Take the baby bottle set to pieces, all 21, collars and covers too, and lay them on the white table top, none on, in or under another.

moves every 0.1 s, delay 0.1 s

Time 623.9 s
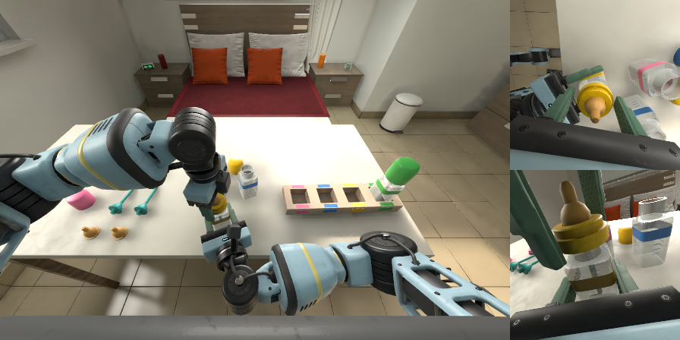C549 R473616314464517592593500536051e569602275 L475602308500600500520500598066e402561291 E500549

L500499500500521500500
L500500500500540500500
L500500500500550500500
L500500500500551500500e498493500
L500500500500551500500e498492501
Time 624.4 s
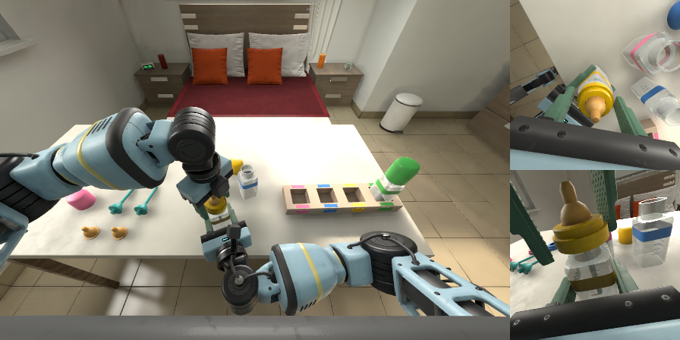C549 R473616314464517592593500536051e569602275 L475601308500600500565500576066e401560291 E500549

L500500500500551500500e498495501
L500501500500552500500e499497500
L500499500500552500500e499495500
L500500500500551500500
L500500500500551500500
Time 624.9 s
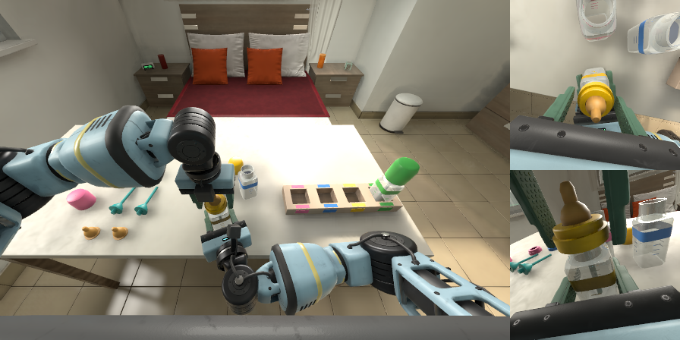C549 R473616314464517592593500536051e569602275 L475602308500600500600500491066e401557291 E500549

L500500500500552500500
L500500500500551500500
L500500500500551500500e499494501
L500500500500551500500e499493501
L500500500500551500500
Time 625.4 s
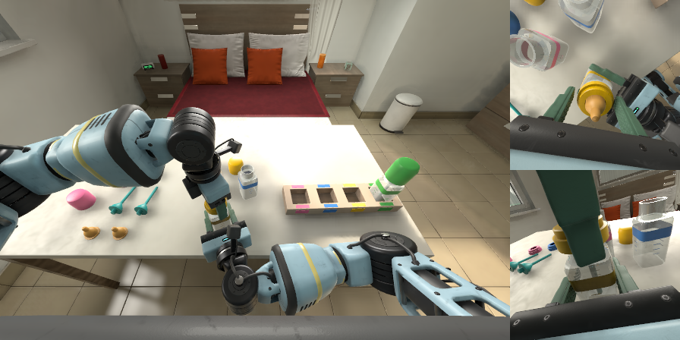C549 R473616314464517592593500536051e569602275 L475602308500600500549500413066e400555291 E500549

L500500500500552500500
L500500500500552500500
L500499500500551500500
L500499500500551500500e499494500
L500500500501551500500e499494500
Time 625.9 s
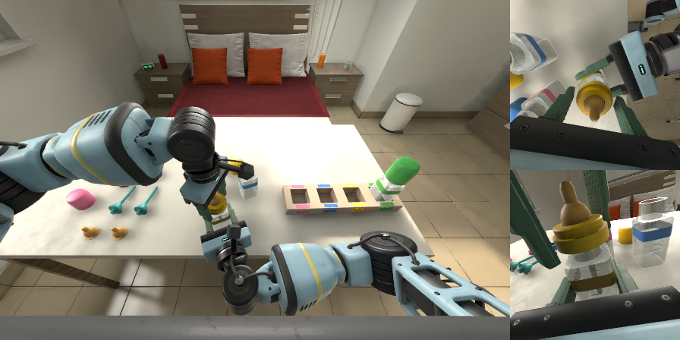C549 R473615314464517592593500536051e569602275 L475601308500600500457500410066e400554291 E500549

L500500501501551500500e499496500
L500501500500551500500e500498500
L500500500500552500500e500497500
L500500500500552500500e500497500
L500500500500551500500
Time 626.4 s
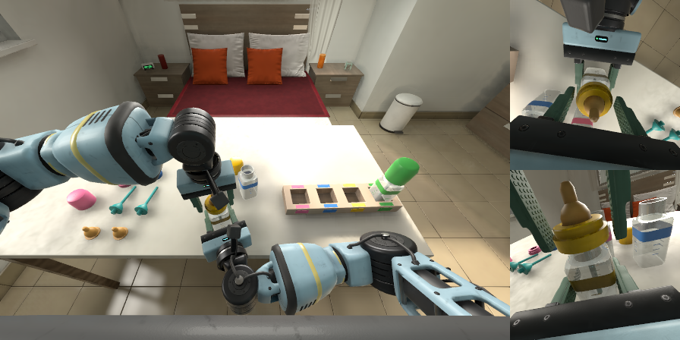C549 R473616314464517592593500536051e569602275 L475602308500600500401500484066e400552292 E500549

L500500500500547500500
L500500500500530500500
L500500500500511500500
hold
L500500500500500500478
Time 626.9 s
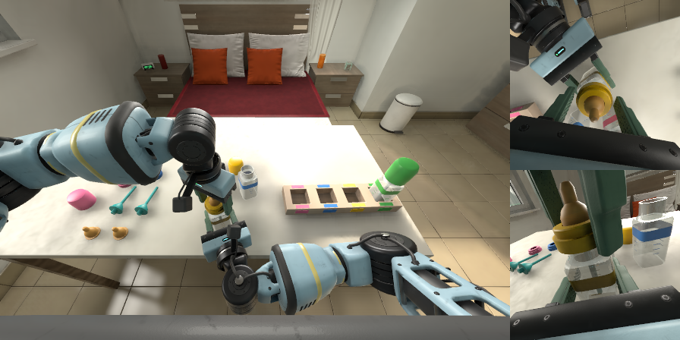C549 R473616314464517592593500536051e569602275 L475602308500600500412500547066e400552292 E500549

hold
hold
hold
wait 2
L500499500500481500500
L500499500500463500500
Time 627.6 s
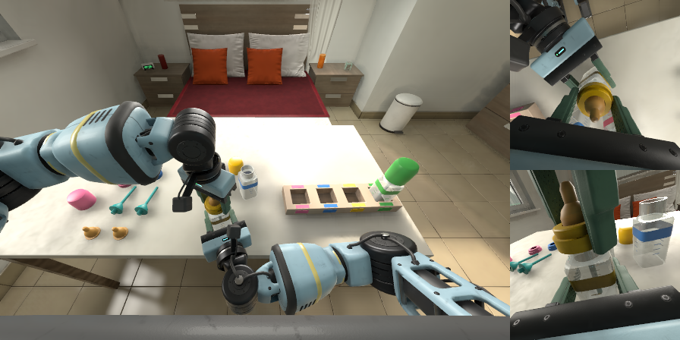C549 R473616314464517592593500537051e569602275 L475602308500600500412500547054e400552292 E500549

L500499500500456500500e500499500
L500499500500455500500e500498501
L499499500500455500500
L499498500500456500500
L499498500500456500500
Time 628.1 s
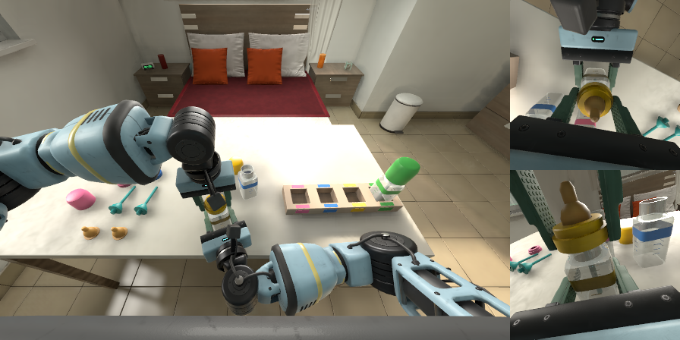C549 R473615314464517592593500537051e569602275 L475601308500600500404500472054e400552292 E500549

L500499500500455500500
L500499500500455500500
L500499500499455500500e501499500
L499499500499456500500
L499499500500456500500
